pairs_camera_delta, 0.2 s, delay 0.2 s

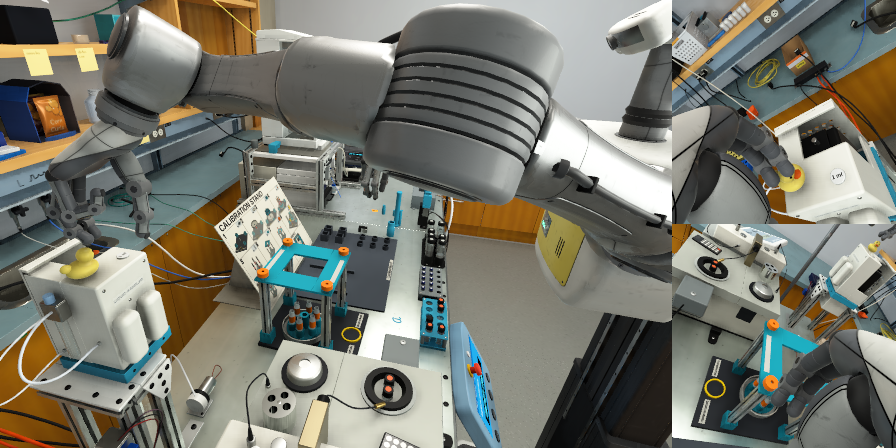R 116 -93 997, -3 89 46, -58 36 -73, 39, tips 14 23 134, 26 79 135, 6 79 135, -11 44 71. L -296 7 482, 7 93 36, 100 -9 3, 54, tips 13 -16 134, 25 -86 135, 7 -86 135, -11 -43 71. Base. Camera 731, 3 -89 -46

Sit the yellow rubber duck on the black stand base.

R: position x=+1 y=+0 z=+0 rotation rx=+0.0 ry=+0.0 rz=-0.1 grip=+1 thumb thumb_x=+0 thumb_y=+0 thumb_z=+0 index index_x=+0 index_y=+0 index_z=+0 middle middle_x=+0 middle_y=+0 middle_z=+0 ring ring_x=+0 ring_y=-1 ring_z=+0 | L: position x=-57 y=-4 z=-24 rotation rx=-2.2 ry=-25.1 rz=-11.6 thumb thumb_x=+0 thumb_y=-1 thumb_z=-1 index index_x=+0 index_y=+0 index_z=+0 middle middle_x=+0 middle_y=+0 middle_z=+0 ring ring_x=+0 ring_y=-1 ring_z=+0 | base forward=+0 left=+0 turn_left=+0.0
